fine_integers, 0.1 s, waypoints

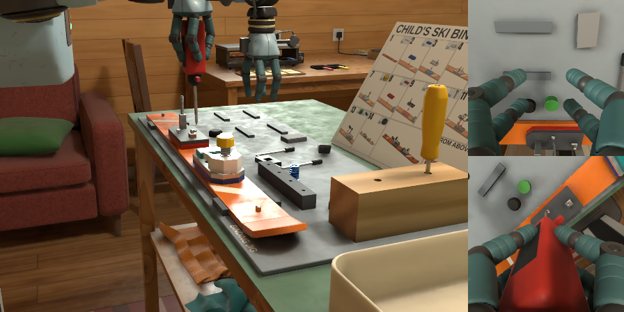R 374 80 1023, 1 2 -100, -68 -74 -2, 15, tips 20 -15 128, 19 16 129, -19 17 130, -19 -19 130. L 534 99 930, 0 0 -100, 0 -100 0, 39, tips 19 28 131, 19 -28 131, -19 -28 131, -19 28 131. Base. Camera 89 -955 1140, 32 90 -30, 94 -34 0
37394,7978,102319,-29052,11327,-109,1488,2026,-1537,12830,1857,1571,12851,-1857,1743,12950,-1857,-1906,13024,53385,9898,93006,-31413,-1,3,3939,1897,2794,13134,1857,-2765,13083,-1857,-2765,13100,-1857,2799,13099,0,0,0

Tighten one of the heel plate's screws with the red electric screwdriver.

37385,7991,102786,-28966,11548,-106,88,1847,832,11586,1857,-2014,10489,-1857,-2189,10298,-1857,2220,10317,53382,9943,92910,-31414,-3,0,4013,1893,2817,13137,1857,-2851,13132,-1857,-2803,13106,-1857,2837,13105,1,10,2
